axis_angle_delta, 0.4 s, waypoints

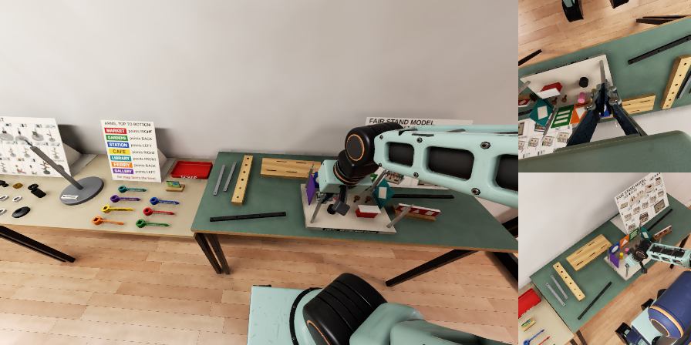R 331 -38 176, 29 0 -96, 0 100 0, 3. Base. Camera 1 140 618, 70 4 -72, 6 -100 0

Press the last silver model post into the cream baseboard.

position: -0.1 0.1 -0.4; rotation: 0.23 0.96 -0.14 0.1; gripper: 0.0
